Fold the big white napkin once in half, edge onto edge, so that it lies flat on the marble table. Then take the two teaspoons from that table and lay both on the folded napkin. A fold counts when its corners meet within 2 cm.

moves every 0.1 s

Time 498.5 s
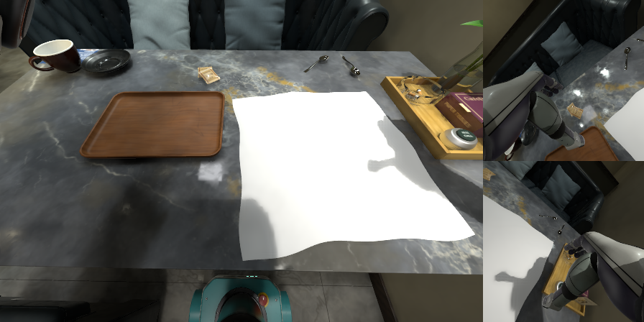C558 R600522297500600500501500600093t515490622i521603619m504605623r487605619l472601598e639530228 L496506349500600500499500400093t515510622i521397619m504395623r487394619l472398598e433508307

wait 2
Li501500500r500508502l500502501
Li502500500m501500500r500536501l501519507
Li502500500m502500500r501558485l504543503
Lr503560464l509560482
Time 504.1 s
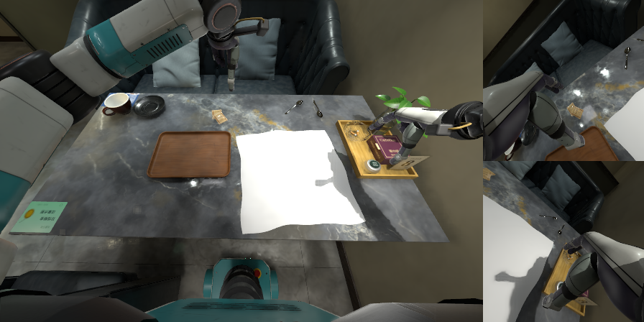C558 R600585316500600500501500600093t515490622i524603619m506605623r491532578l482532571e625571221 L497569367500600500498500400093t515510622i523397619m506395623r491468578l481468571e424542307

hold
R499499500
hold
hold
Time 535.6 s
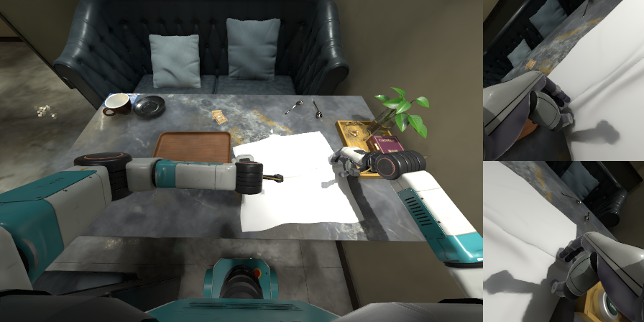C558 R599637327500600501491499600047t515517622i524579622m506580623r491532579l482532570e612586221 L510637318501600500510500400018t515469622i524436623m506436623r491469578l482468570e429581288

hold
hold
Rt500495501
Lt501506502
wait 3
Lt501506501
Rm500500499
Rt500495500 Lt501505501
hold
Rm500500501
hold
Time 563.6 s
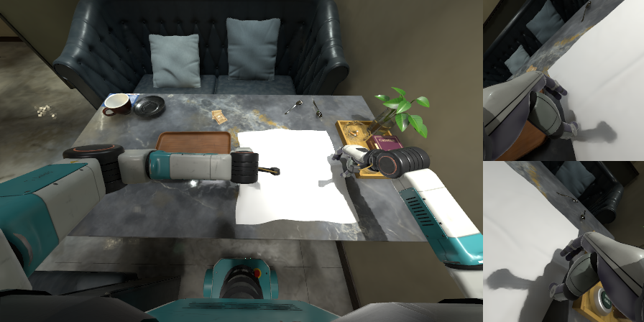C558 R598633325500600499497500600058t515511622i524584622m506584623r491532579l482532570e611587220 L508634323500600500503500400057t515489622i524416623m506416623r491469578l481468571e426577290

R499510501 L499511501
R499508500 L500508501
R500505499 L499504501
L499502500
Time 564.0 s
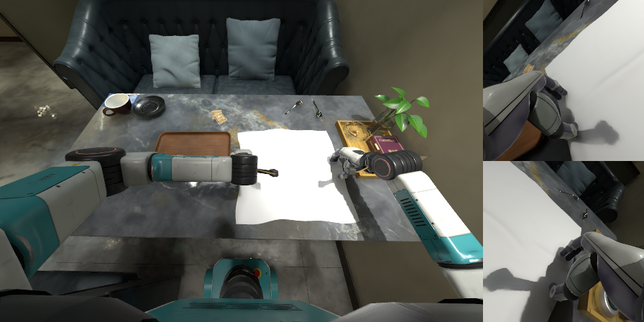C558 R598637326500600500497500600058t515511622i524584622m506584622r491532579l482532570e610588221 L508637323500600500503500400057t515489622i524416623m506416623r491469578l481468571e427578289

hold
hold
Rt500501500i500497500m501499500 Lt500498500m500502500
Rt500505500i500494500m500497500r500499499 Lm501500500
Rt501520497i499487500m500490499r500499496l501499498 Lt501483497i499506500m500508499r500500498l501500499
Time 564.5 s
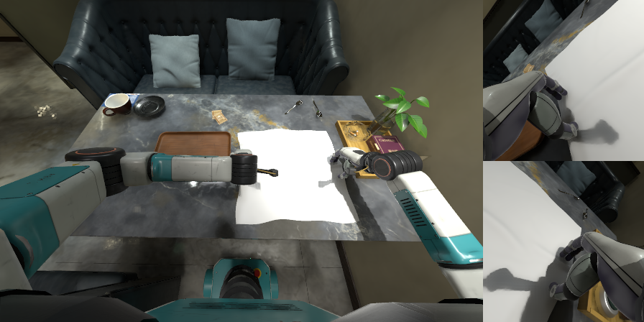C558 R598637326500600500497500600052t515514622i524580623m506582622r491531578l482532570e610588221 L508637323500600500503500400056t515488622i524417623m507417623r491469578l481468571e427578289

Rt503533491i499481498m499482496l501499496 Lt503467492i499515500m500516497r500501496l502501496
R499502500t503535488i498480497m500481495r500499496l502499496 L500502500t505456483i498522497m499523493
Rt499486503i501509501m500505502r500500502l500501502 Lt504463482i498524495m499523492r500501496l502501496
Ri501518502l500501502 Lt502482493i499518495m499514496r500501496l502500496
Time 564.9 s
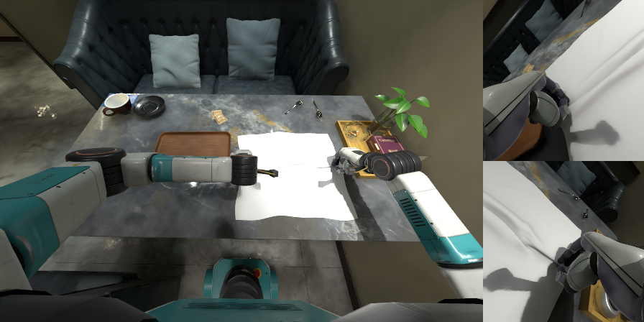C558 R598637326500600500497500600022t516533618i523568622m506571621r491531577l482532568e610588221 L508637323500600500503500400000t519445608i522438621m505443616r491470574l483469566e427578289

Ri502522502l500501502 Lt496528513i502491502m501489506r500500499l501500499
R500502499i501514500m500506501l500501502 Lt496534513i502486502m501481507r500499503l499498505
Rt500495501i500502500m500504501 Lt497534510i502480502m501480505r500499503l499498505
R500500500500500500500t500496501i500497500m500504501 Lt499519503i501480500m500488502r500499503
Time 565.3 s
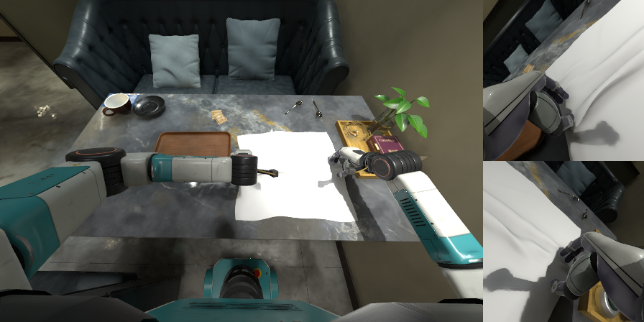C558 R598637326500600500497500600049t515517622i524584623m506579623r491531578l482533570e610588221 L508637323500600501503501400035t515475621i524423623m506426622r491469577l482468568e427578289

Rt499496501i500495500l500500501 Lt500513501i500484499m500491501l500499502
R500500500i500496500 L500501500t500511501i500495500m500493501
R500501501m501501500 Lt500510501i500505500m500493501l500500501
L499501500t500509501i500508500m500494501l500500501
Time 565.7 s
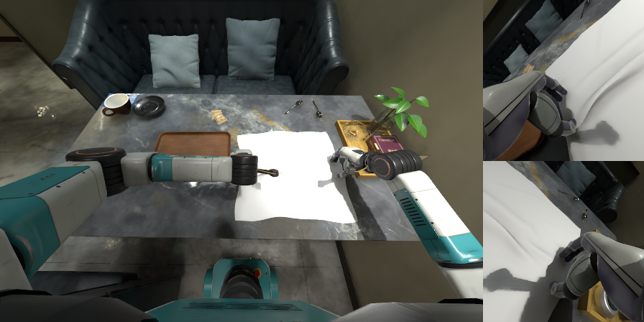C558 R597636326500600500496500600051t515514622i524579623m507581623r491531579l482532570e610588221 L508637323500600500503500400049t515483621i524417623m506421623r491469578l482467569e427578289

R500501500 Lt500508501
hold
Rt500501500m500500499
R500501499
R500499499t500498500i500503500m499503500 L500500499t500510500i500496500m500494500l500500501
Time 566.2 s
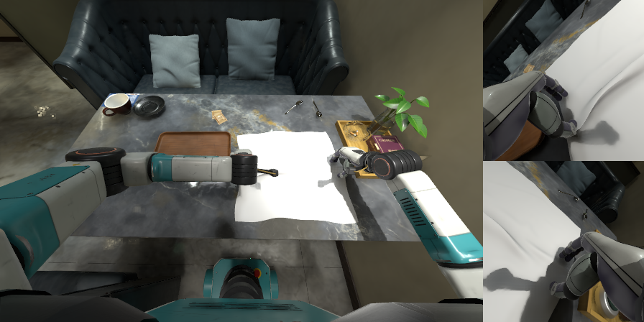C558 R597636326500600500497500600051t515514622i524579623m507581622r491531579l482532570e610588221 L508637323500600500503500400051t515486622i524420622m506419623r491469578l482467570e427578289

R500496499t500498499m499502500 L500497499m500493500
R500492499t500496499i500504499m500503500 L499494499t500509500
R500490496t500498500i500503500m500502500 L498491497t500501500m500501500
R500492495 L498492496t500496500
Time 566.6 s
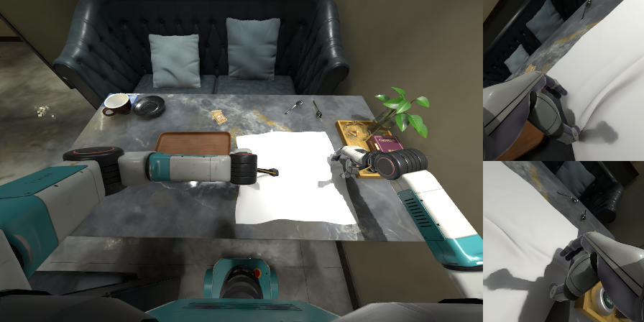C558 R597633325500600500497500600058t515511622i524584623m506584623r491531579l482532570e611587220 L508634322500600500503500400064t515494622i524417622m506414623r491469578l482468570e426577289

L500495498t500494500m500503500
hold
hold
hold
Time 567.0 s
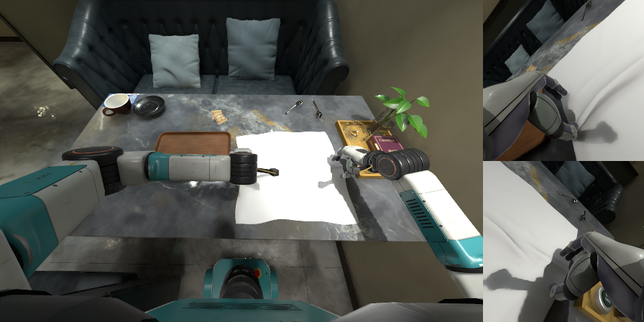C558 R597633325500600500497500600058t515511622i524584623m506584623r491531579l482532570e611587219 L508633322500600500503500400058t515489622i524417622m506416623r491469578l482468570e426577289

L500495500
L500491502
L500488507
L500488512500499500500
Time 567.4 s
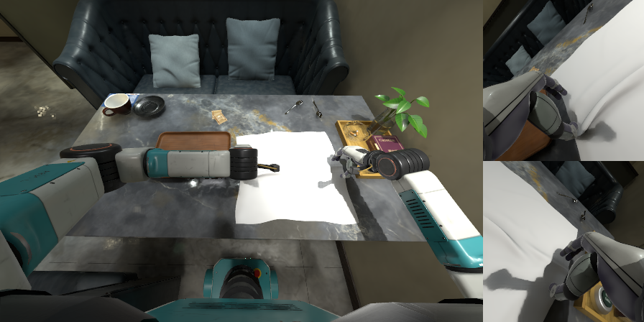C558 R597633325500600500497500600058t515511622i524584623m506584623r491531579l482532570e611587219 L508630324500600500503500400058t515489622i524417622m506416623r491469578l482468570e426576290

L501492519
L502496526500499500500e505492509
L502499532500499500500e507491510
L501500535500498500500e508492509
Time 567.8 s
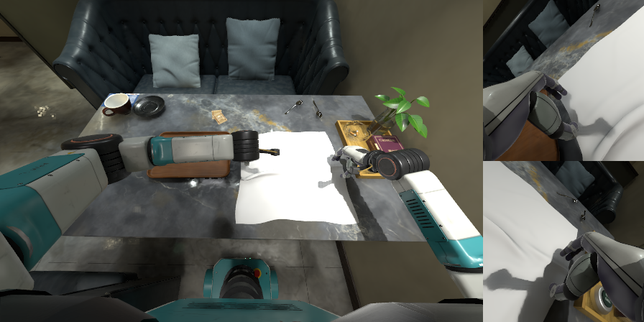C558 R597633325500600500497500600058t515511622i524584623m506584623r491531579l482532570e611587219 L508628337500600500506500400058t515489622i524417622m506416623r491469578l482468570e428573294

L501502534e509494508
L502504529e509496506
L501510521501499500500
L500515512
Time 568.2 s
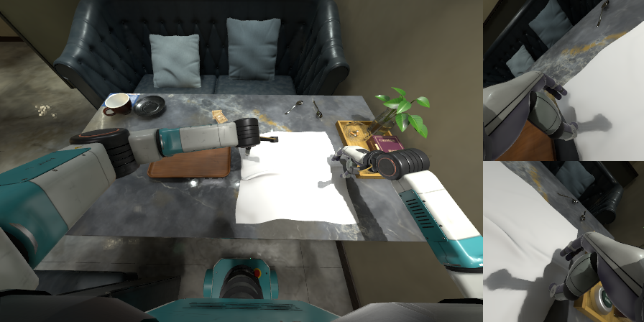C558 R597633325500600500497500600058t515511622i524584623m506584623r491531579l482532570e611587219 L509632348500600500507500400058t515489622i524417622m506416623r491469578l482468570e432571297

R500500500 L500517505500499500500
L501513502
L501508500
L500505499
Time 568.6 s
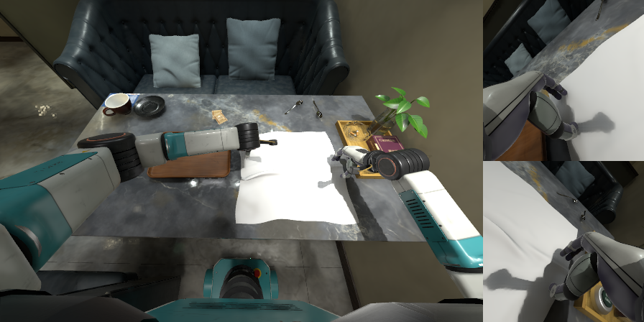C558 R597633325500600500497500600058t515511622i524584623m506584623r491531579l482532570e611587219 L509637349500600500508500400058t515489622i524417622m506416623r491469578l482468570e434574296

L499503499
L499502500
L499502502
L500502505500501500500
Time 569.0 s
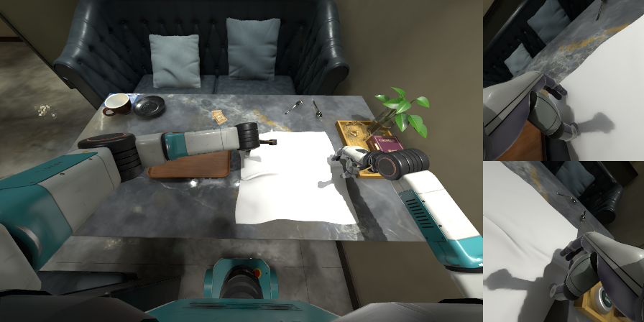C558 R597633325500600500497500600058t515511622i524584623m506584623r491531579l482532570e611587219 L509637350500600500508500400058t514490622i524417622m506416623r491469578l482468570e434574296

L500502508500502500500
L500502509500502500500t501498500
L501502509501502500500
L501502510501503500500
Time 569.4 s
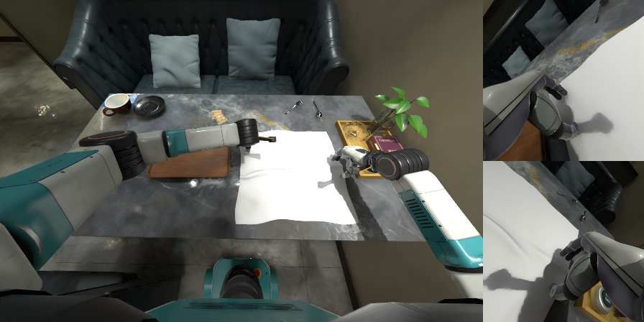C558 R597633325500600500497500600058t515511622i524584623m506584623r491531579l482532570e611587219 L510637354500600500504500400057t515489622i524417622m506416623r491469578l482468570e435573297

L500502509
L500502507500501500500
L500502504
Lm500499500
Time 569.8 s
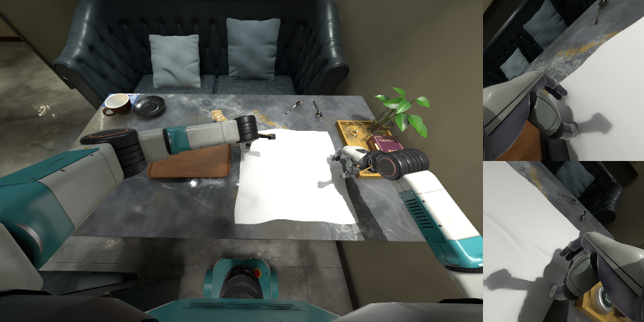C558 R597633325500600500497500600058t515511622i524584623m506584623r491531579l482532570e611587219 L510637356500600500502500400057t515488622i524417622m506417623r491469578l482468570e436572297

L499498500t501500501e499496502
L499494500
L500489500
L500485497t499500500
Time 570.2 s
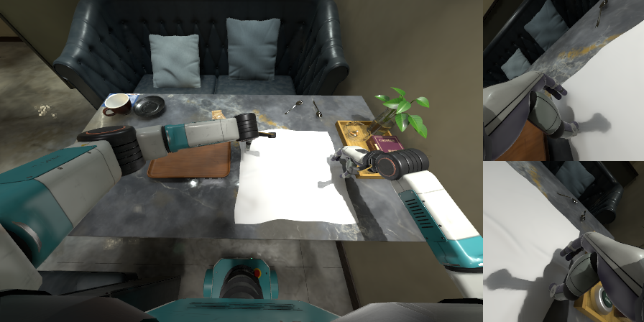C558 R597633325500600500497500600058t515511622i524584623m506584623r491531579l482532570e611587219 L510634356500600500502500400057t516488623i524417622m506416623r491469578l482468570e436571298

L499482490
L498482481
L498488467
L497495456e486505492
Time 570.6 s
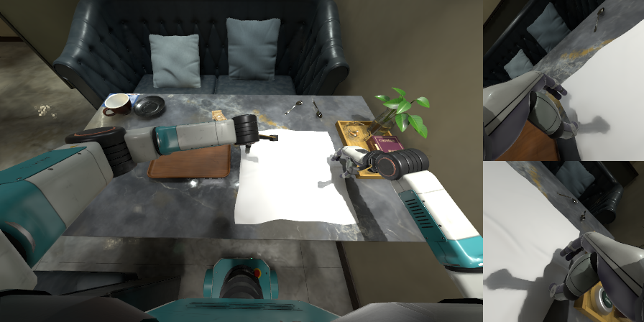C558 R597633325500600500497500600058t515511622i524584623m506584623r491531579l482532570e611587219 L509628345500600500502500400057t515488622i524417622m506416623r491469578l482468570e431570297

L496499452e486506491
L496499454e489508490
L497502461e493509491
R500500501 L497506470e496508492
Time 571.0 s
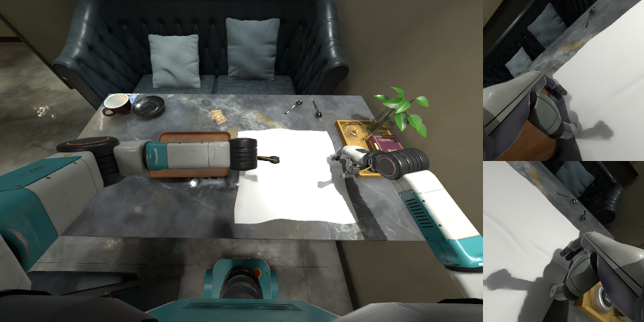C558 R597633325500600500496500600058t515511622i524584623m506584623r491531579l482532570e611587219 L508628327500600500503500400057t515488622i524417622m506416623r491469578l482468570e426573293

L498509482
R500499500 L499510492
L500507497
hold
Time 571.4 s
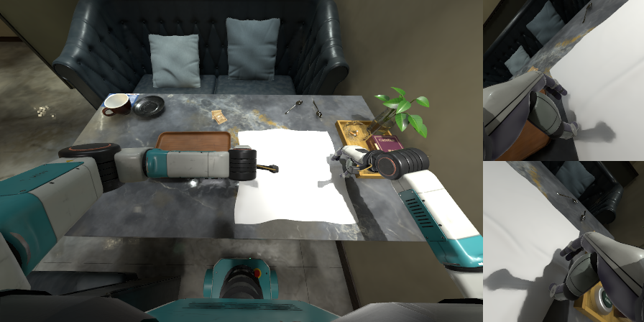C558 R597633325500600500496500600058t515511622i524584623m506584623r491531579l482532570e611587219 L507631323500600500503500400057t515488622i524417622m506416623r491469578l482468570e425576290

hold
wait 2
R501502499500501500500 L501502501
R501504499 L501506501
R500506500500501500500 L501509501
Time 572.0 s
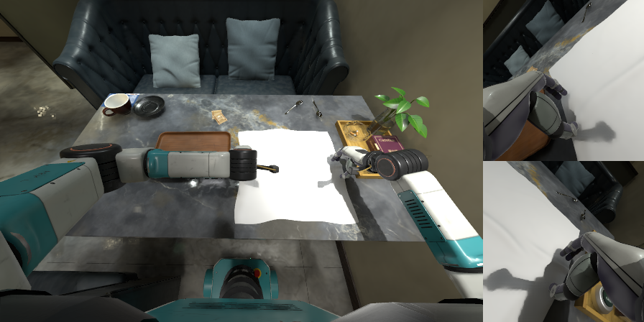C558 R598634325500600500497500600058t515511622i524584623m506584623r491531579l482532570e611587219 L508632324500600500502500400057t515488622i524417622m506416623r491469578l482468570e426576290

R500506501500502500500 L500510502
R500505501 L500509501500501500500
R500504500 L500507500
R500503499 L501504499
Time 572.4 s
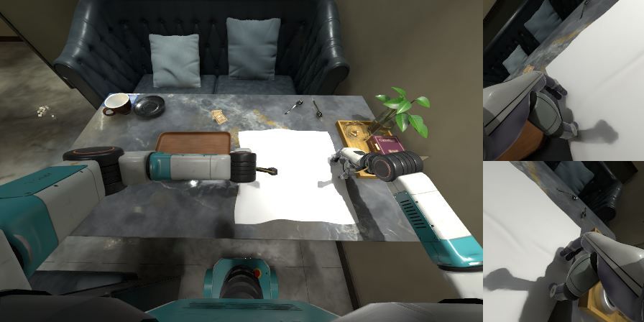C558 R598636325500600500499500600058t515511622i524584623m506584623r491531579l482532570e610588219 L508637324500600500502500400057t515488622i524417622m506416623r491469578l482468570e426578289

L500502500
R500502499 L500502501
Rt501500500 Lt501501499
hold
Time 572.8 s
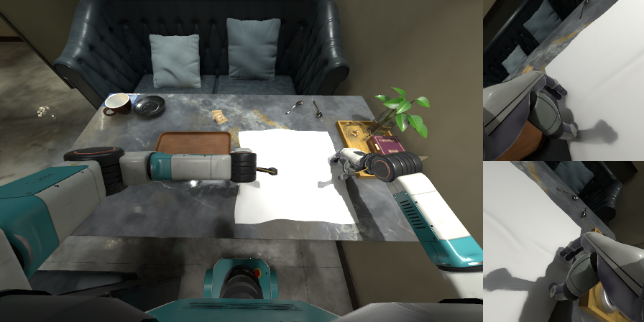C558 R598637325500600500499500600058t515511622i524584623m506584623r491531579l482532570e610588220 L508637325500600500501500400058t514489622i524417622m506416623r491469578l482468570e426578289

hold
Lt501500500
R499501500t500501500m500498500
Rt500502500i500497500m500497500 L499501499500500500500t501500501
Rt501519497i499492500m500491499r500500497l501500499
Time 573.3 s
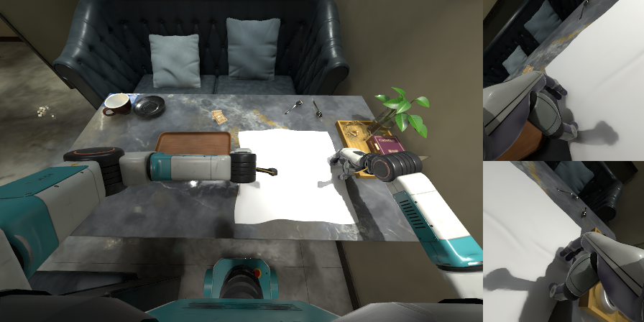C558 R598637325500600500499500600055t515512622i524583623m506582623r491531579l482532570e610588220 L508637324500600500501500400057t515489622i524417622m506416623r491469578l482468570e426578289

Rt503537490i499483499m500482496r500499496l501499496
R500501500t505546480i498476496m499476492r500499496
Rt504532485i498479496m499480494r500499496l502499496
Rt498471509i501513501m500514504r500501502l500501504
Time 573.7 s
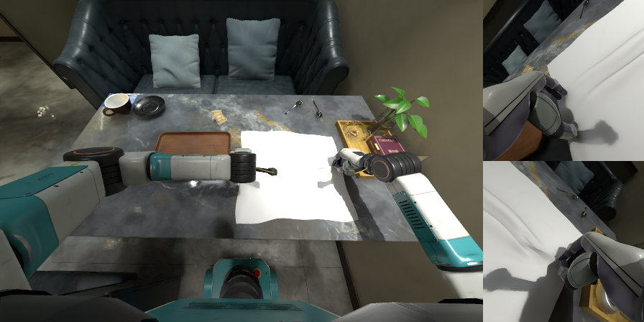C558 R597637325500600500499500600000t518553609i522563621m505559617r491530574l483531565e609588219 L508637324500600500501500400057t515489622i524417622m506416623r491469578l482468570e426578289

R500500500t496458514i502519502m501522507l500500504
Rt497460510i502519501m501520505r500501503
Rt499486502i502512500m501507501l500501502
Rt500495500i500501500
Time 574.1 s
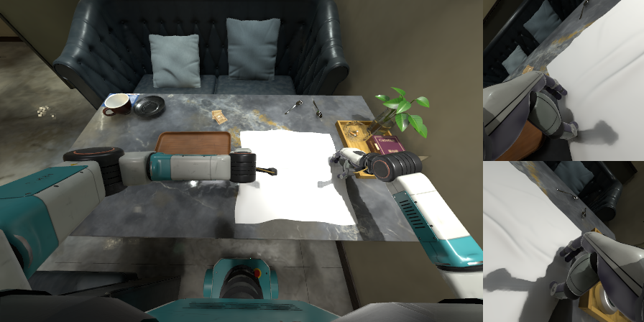C558 R598637325500600500499500600053t515514622i524584623m507580623r492531578l482532570e610588220 L508637324500600500501500400057t515489622i524417622m506416623r491469578l482468570e426578289

R500500500i500496500 L500500500
hold
Rt499500500
Rt500502500 Lt501501500
Rm499499500
Rt500498500i500503500m499503500 Lt500501500
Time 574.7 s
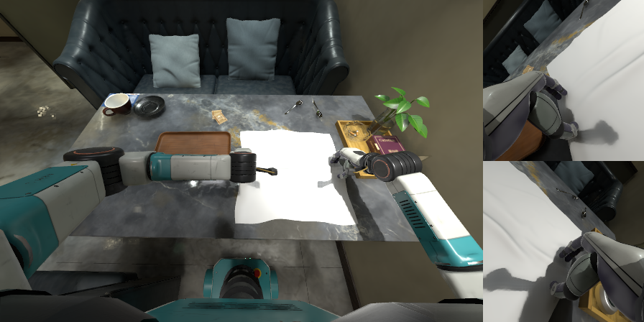C558 R597637325500600500499500600050t515515622i524579623m506580623r492532578l482532570e610588220 L508637324500600500501500400058t515489622i524417622m506416623r491469578l482468570e426578289

Rt500497500m500504500
Rm500504500
hold
R500500499
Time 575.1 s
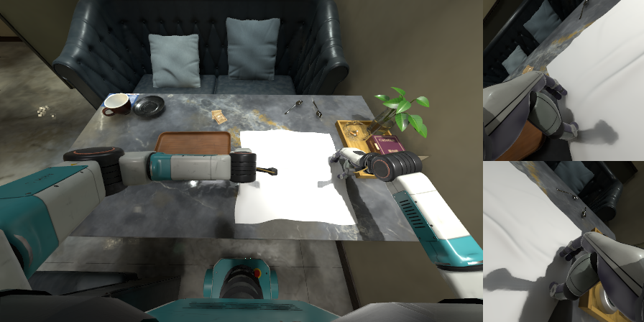C558 R597637325500600500499500600055t515513622i524582623m506584623r492532578l482532570e610588220 L508637324500600500501500400058t515490622i524417622m506416623r491469578l482468570e426578289

R500502500 L500500500
R500503501m500499500
R499505500
Rt500502500i500497500m500498500
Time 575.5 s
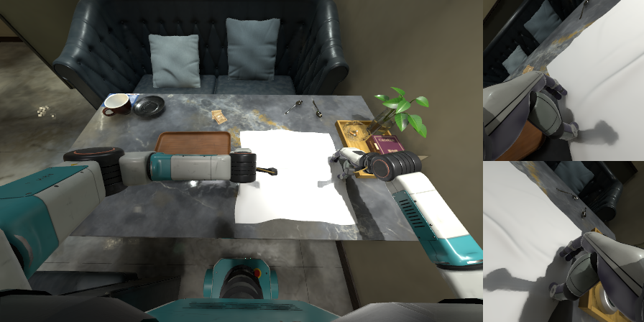C558 R598637326500600500499500600056t515512622i524582623m506583623r492532578l482532570e610589220 L508637324500600500502500400058t515490622i524417622m506416623r491469578l482468570e426578289

Rt500506500i500494500m500495500
R500504499t501509500i500491500m500492500 L500500500t500499500
R501504498t501511500i500490500m500489500
Ri500489500m500489500
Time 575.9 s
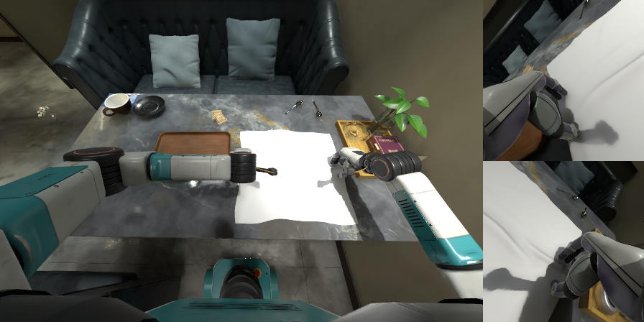C558 R598637325500600500499500600041t515518622i524573623m506575623r492532578l482532570e610588220 L508637324500600500502500400058t515489622i524417622m506416623r491469578l482468570e426578289

R500504499t500507500i500489500m500489500
Rt500505500i500494500m500491500
Rt500506500i500496499m500496500 Lt499499500
Rt500509500m500497500
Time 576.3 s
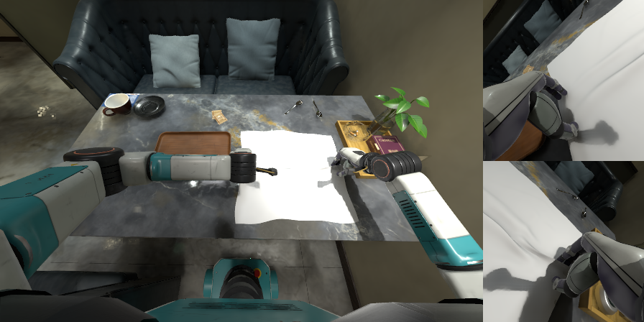C558 R598637325500600500499500600024t515524622i524563623m506564622r492532578l482532570e610588220 L508637324500600500501500400058t515489622i524417622m506416623r491469578l482468570e426578289

Rt500502500i499498500m500499500
Rt502519493i498488497m500489496r500499497l500500498
Rt505535483i496478493m499480491r500499496l501499496
Rt506539476i496476490m499478488r500499496
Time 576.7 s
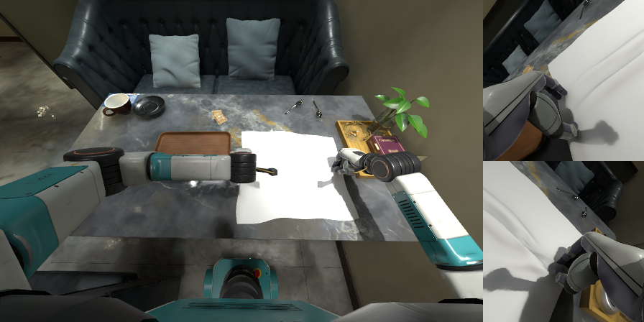C558 R597637325500600500499500600000t516541617i522553621m505553619r492531576l482532568e609589220 L508637324500600500501500400057t515489622i524417622m506416623r491469578l482468570e426578289

R500502499t505530481i497480490m499483491r500499496l502500496
R500503499t504524487i498483493m500488495r500499496l502500496
R500503499t503518492i498486495m500490497r500499496l501500496
Rt501511496i499490496m499493498r500499496l501499496 Lt501500500
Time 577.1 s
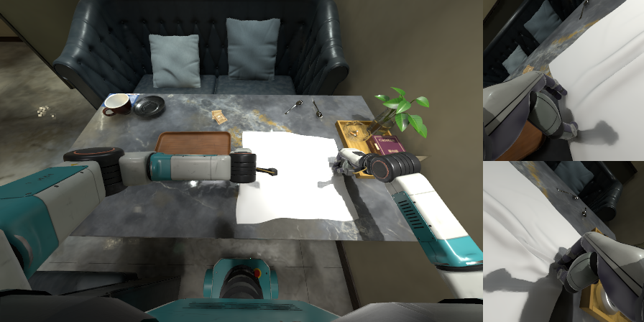C558 R597637325500600500499500600000t516542617i522553621m507551620r492530572l484531563e609589220 L508637324500600500501500400057t515489622i524417622m506416623r491469578l482468570e426578289

Rt500505500i500493498m499496500r500499496l500499496
Rt500503501i499495498m499497500r500499496l500499496
Rt500500502i500496499m500499501r500499496 Lt500501500
Rt500499501i500497499r500500496l500501500
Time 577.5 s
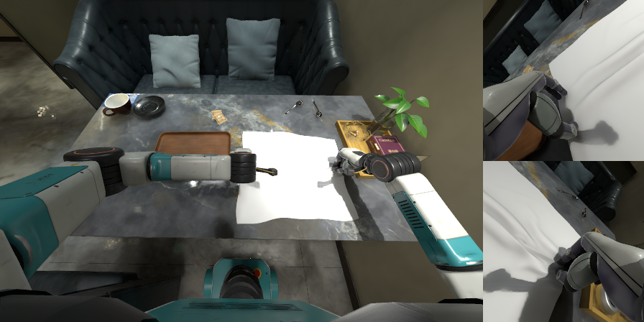C558 R597637326500600501499499600000t516539620i524552620m506551621r492528567l483530558e609589220 L508637324500600500501500400057t515489622i524417622m506416623r491469578l482468570e426578289

Rt499499501m500500501r500501498l500501502
Rt499499501r500501501l500501505
Rt499499501i499499500m500501501r500501503l500500506 L500499500
Rt499499501r499501504l500500506 L500498500
Rt499498501r499501504l500500505 L501497500500501500500
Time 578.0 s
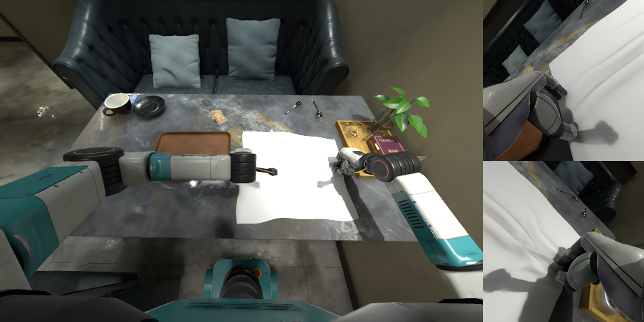C558 R597637326500600501499499600000t516538620i523552620m506550622r492530571l483531563e609589220 L508636324500600500501500400058t515489622i524417622m506416623r491469578l482468570e426578289

Rl500501504 L504497499
Rr500500502l500501504 L506499498
L504502498
Rr500500501 L501504499
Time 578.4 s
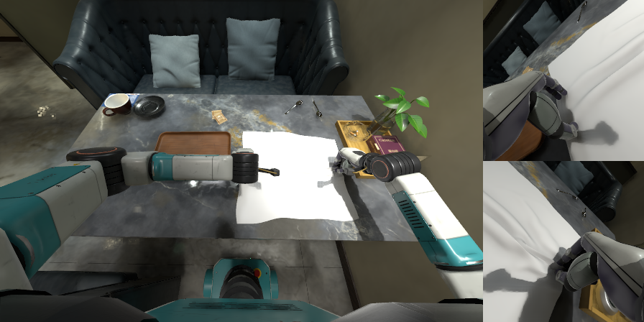C558 R597637326500600501499499600000t516538621i523552620m506550622r491530575l482532567e609589220 L509636324500600500501500400058t515489622i524417622m506416623r491469578l482468570e427578289

Ri500499500l500500502
R501505498
hold
hold
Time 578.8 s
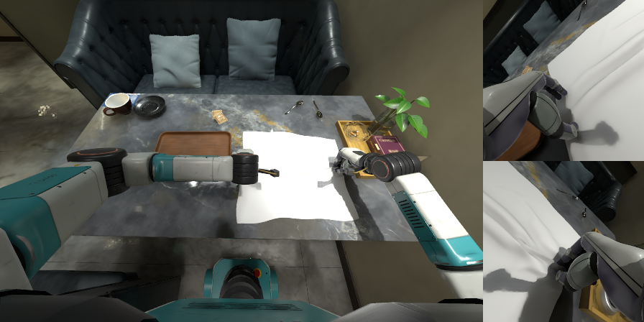C558 R598637326500600501499499600000t516538621i524552620m506550622r491531576l482531568e610589220 L510637324500600500501500400058t515489622i524417622m506416623r491469578l482468570e428578289

Rt499498501
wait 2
Rr500500501 L501500501
Lt500499500
hold
